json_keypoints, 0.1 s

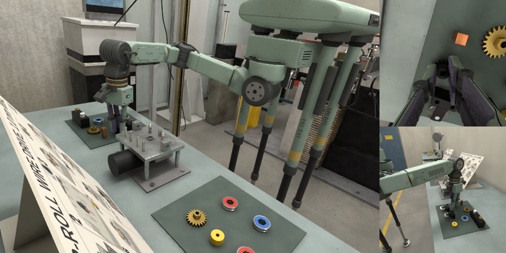R 674 -219 31, -1 -1 -100, 40 -92 0, 16. Base. Camera 958 459 390, -60 -68 -43, -77 63 9
{"arm": {"points": [675.1, -218.0, 150.6, 667.2, -202.3, 30.6, 681.4, -235.3, 30.7]}, "base": [0.0, 0.0, 0.000]}

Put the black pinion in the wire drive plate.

{"arm": {"points": [675.1, -218.0, 159.6, 669.0, -206.6, 39.6, 679.6, -231.1, 39.7]}, "base": [-0.1, 0.1, 0.000]}
